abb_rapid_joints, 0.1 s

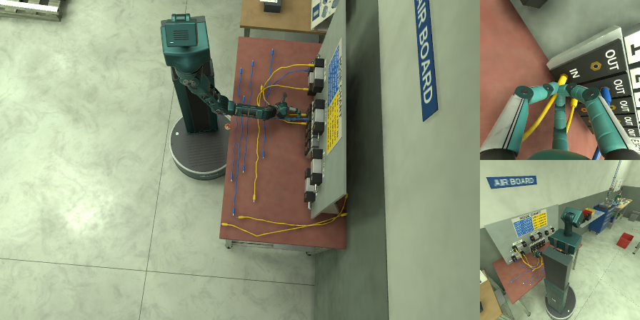R joints -77 16 67 49 -46 15, 156 590 45, 23 92 -31, 88 -5 48, 0, tips 0 -10 151, 3 1 148, -8 5 151. Torso joints 719. Base. Camera 1028 38 2122, -29 7 -95, 15 99 3
MoveAbsJ [-77.0,16.3,66.9,49.5,-46.1,14.5], vmax, fine, tool0;
g_MoveTo 0.0;
Set_thumb [0.0,-10.3,151.3];
Set_index [2.5,1.5,147.9];
Set_middle [-8.2,4.7,151.3];
Set_torso [718.5];
Set_base [0.0,0.0,0.0];

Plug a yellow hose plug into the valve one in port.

MoveAbsJ [-76.9,18.3,63.9,50.5,-45.1,12.9], vmax, fine, tool0;
Set_thumb [0.0,-6.3,150.1];
Set_index [2.8,1.6,148.7];
Set_middle [-1.5,0.9,147.3];
Set_base [0.1,0.0,0.0];
